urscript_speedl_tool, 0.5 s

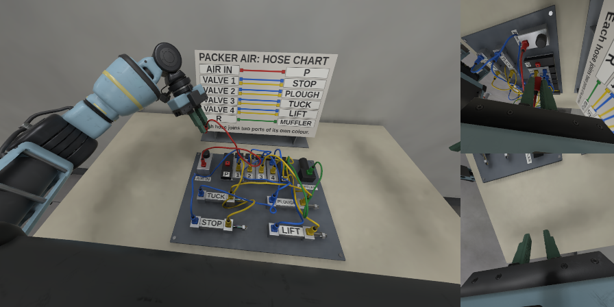R 554 276 236, -17 98 1, 9 1 100, 26. L -85 336 397, 42 86 -29, 55 2 83, 12. Base. Head 5 50. Camera 522, 0 76 64, 100 0 0

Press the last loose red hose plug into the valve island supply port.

speedl(in_tool([0.000, 0.000, 0.000, 0.00, 0.00, 0.00]), a=5) # right
rq_move(195) # right
speedl(in_tool([-0.013, 0.035, 0.115, 0.32, -0.41, 0.41]), a=5) # left
rq_move(255) # left
set_base([0.000, 0.000, 0.000])
set_head([0.00, 0.00])
